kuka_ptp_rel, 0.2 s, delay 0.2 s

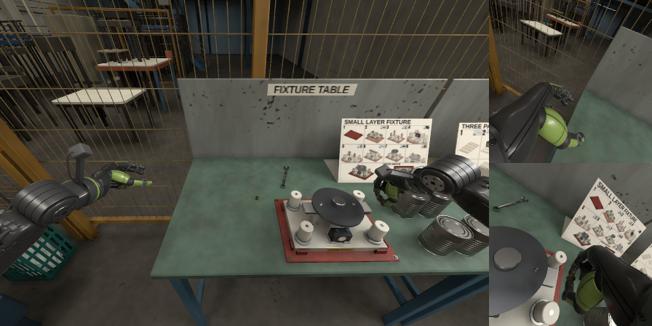R joints 39 74 -31 107 56 -74 40, 491 -424 158, 1 -2 -100, 97 -24 1, 2, tips 18 34 106, 19 57 108, 6 45 63, -10 43 56, -22 42 51. L joints 14 63 -4 125 42 -59 100, 517 308 232, 54 -61 -57, -74 -67 1, 63, tips 15 -8 124, 24 -86 126, 6 -86 125, -10 -40 66, -21 -39 59. Torso joints 439. Base. Camera 110 6 583, 80 0 -60, 0 -100 0

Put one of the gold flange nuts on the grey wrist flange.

R: PTP_REL {A1 -0.18, A2 0.23, A3 0.07, A4 0.03, A5 0.16, A6 0.23, A7 0.00}
R: GRIP(0.0)
L: PTP_REL {A1 0.03, A2 -0.01, A3 0.00, A4 0.21, A5 -0.10, A6 -0.17, A7 0.13}
L: GRIP(63.5)
SET_base({forward 3.0, left 16.5, turn_left 0.01})
